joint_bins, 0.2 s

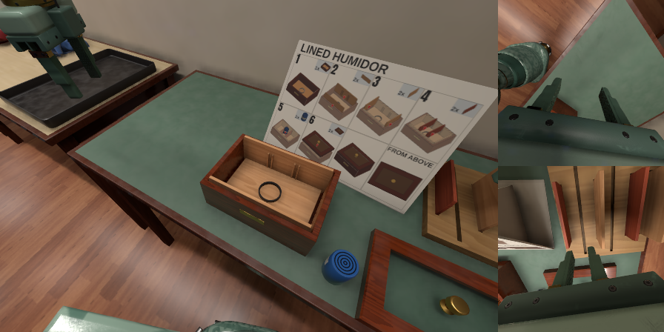R joints 112 73 -96 99 -124 117 1, 469 -435 159, 0 1 -100, -25 -97 -1, 24. L joints 119 63 -86 93 156 -143 8, 483 388 271, 0 -1 -100, 99 17 0, 66. Torso joints 280. Base. Camera 165 13 470, 63 11 -77, 17 -99 0

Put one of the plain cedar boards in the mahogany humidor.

125 122 127 93 127 125 113 63 128 128 128 128 128 128 128 153 128 128 128 128
